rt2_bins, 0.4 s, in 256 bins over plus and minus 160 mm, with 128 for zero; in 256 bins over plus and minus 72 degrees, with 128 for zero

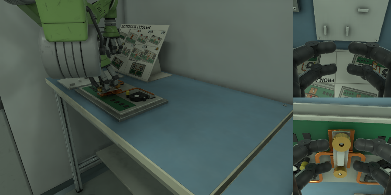R 254 34 41, 18 0 -98, -7 100 -1, 32, tips 19 -24 131, 18 24 131, -18 24 131, -18 -24 131. L 463 317 106, 0 0 -100, -2 100 0, 15, tips 18 15 130, 18 -16 131, -18 -15 130, -18 15 130. Base. Camera -62 -585 283, 59 70 -39, 76 -65 -1

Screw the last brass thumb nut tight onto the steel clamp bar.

0 121 138 127 120 132 218 190 128 128 128 128 128 128 128 128 128 128 128 128 128 128 128 128 128 128 224 128 128 128 128 128 128 128 128 128 128 128 128 128 128 128
